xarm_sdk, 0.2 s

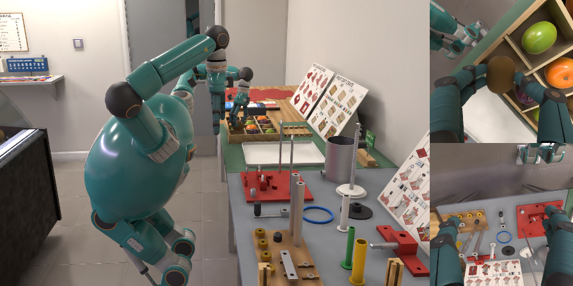R 288 -350 307, 0 0 -100, 0 100 0, 126, tips 0 -75 146, 12 74 147, -12 74 147. L 350 377 87, -14 -17 -98, 61 76 -22, 38, tips 0 27 146, 12 -27 147, -12 -30 147. Base. Camera 345 -1449 629, -6 94 -33, 100 5 -2
right.set_servo_cartesian([287.7, -350.4, 307.5, 180.0, 0.0, -180.0])
right.set_gripper_position(850)
right.move_thumb(0.0, -74.9, 145.6)
right.move_index(11.5, 73.6, 146.7)
right.move_middle(-11.5, 73.6, 146.7)
left.set_servo_cartesian([349.9, 377.4, 86.9, -167.4, -0.5, 141.3])
left.set_gripper_position(258)
left.move_thumb(0.0, 26.9, 145.5)
left.move_index(11.5, -27.4, 146.6)
left.move_middle(-11.5, -29.5, 146.5)
base.move(0.0, 0.0, 0.0)

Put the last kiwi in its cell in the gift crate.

left.set_servo_cartesian([347.3, 377.4, 65.8, -167.4, -0.5, 140.8])
left.set_gripper_position(158)
left.move_thumb(0.0, 16.2, 142.7)
left.move_index(11.5, -19.8, 144.7)
left.move_middle(-11.5, -21.1, 144.7)
base.move(0.1, 0.0, 0.0)
